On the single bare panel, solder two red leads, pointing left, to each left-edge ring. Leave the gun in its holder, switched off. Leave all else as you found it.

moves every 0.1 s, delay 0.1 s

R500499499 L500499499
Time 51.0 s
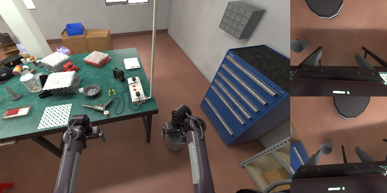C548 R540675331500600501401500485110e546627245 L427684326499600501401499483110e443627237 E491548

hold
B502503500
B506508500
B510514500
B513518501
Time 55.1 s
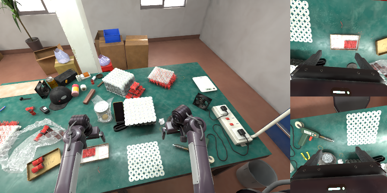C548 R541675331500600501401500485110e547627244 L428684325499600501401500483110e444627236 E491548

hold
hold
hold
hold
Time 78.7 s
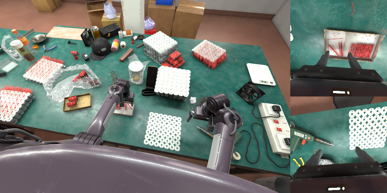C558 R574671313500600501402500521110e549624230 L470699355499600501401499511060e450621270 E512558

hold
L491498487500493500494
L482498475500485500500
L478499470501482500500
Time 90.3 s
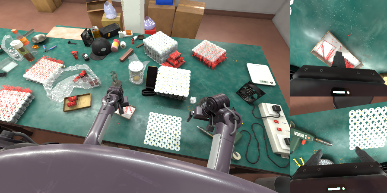C558 R574671313500600501402500521110e549624230 L462698343499600501404499474000e448624256 E512558

hold
hold
hold
hold
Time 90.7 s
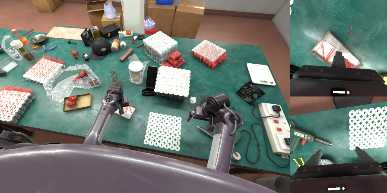C558 R574671313500600501402500521110e549624230 L462698343499600501404499474000e448624256 E512558

hold
hold
hold
hold
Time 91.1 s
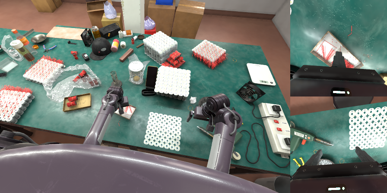C558 R574671313500600501402500521110e549624230 L462698343499600501404499474000e448624256 E512558

hold
hold
hold
hold
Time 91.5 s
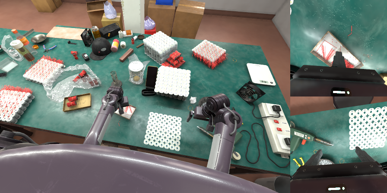C558 R574671313500600501402500521110e549624230 L462698343499600501404499474000e448624256 E512558

hold
hold
hold
hold
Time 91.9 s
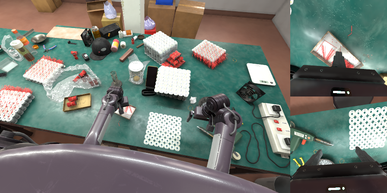C558 R574671313500600501402500521110e549624230 L462698343499600501404499474000e448624256 E512558

hold
hold
hold
hold
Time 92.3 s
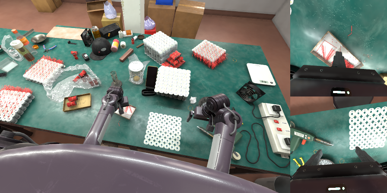C558 R574671313500600501402500521110e549624230 L462698343499600501404499474000e448624256 E512558

hold
hold
hold
hold
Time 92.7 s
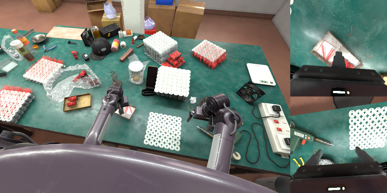C558 R574671313500600501402500521110e549624230 L462698343499600501404499474000e448624256 E512558

hold
hold
hold
hold
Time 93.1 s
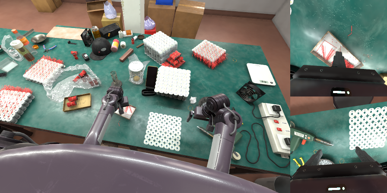C558 R574671313500600501402500521110e549624230 L462698343499600501404499474000e448624256 E512558

hold
hold
hold
hold
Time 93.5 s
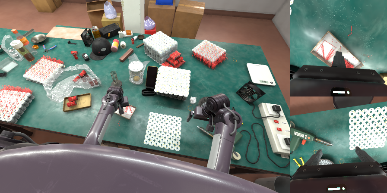C558 R574671313500600501402500521110e549624230 L462698343499600501404499474000e448624256 E512558

hold
hold
hold
hold
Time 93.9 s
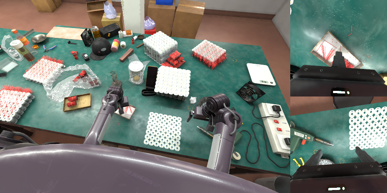C558 R574671313500600501402500521110e549624230 L462698343499600501404499474000e448624256 E512558

hold
hold
hold
hold
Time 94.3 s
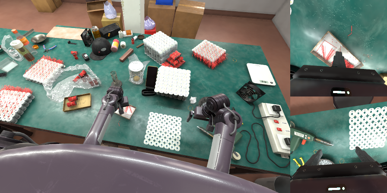C558 R574671313500600501402500521110e549624230 L462698343499600501404499474000e448624256 E512558

hold
hold
hold
hold
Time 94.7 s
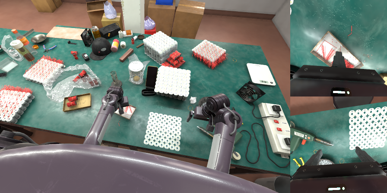C558 R574671313500600501402500521110e549624230 L462698343499600501404499474000e448624256 E512558

hold
hold
hold
hold
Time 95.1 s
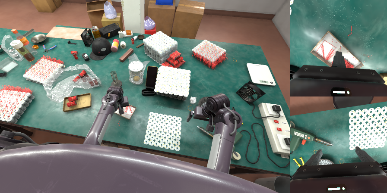C558 R574671313500600501402500521110e549624230 L462698343499600501404499474000e448624256 E512558

hold
hold
hold
hold
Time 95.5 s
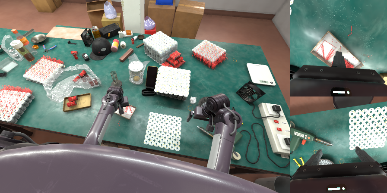C558 R574671313500600501402500521110e549624230 L462698343499600501404499474000e448624256 E512558

hold
hold
hold
hold
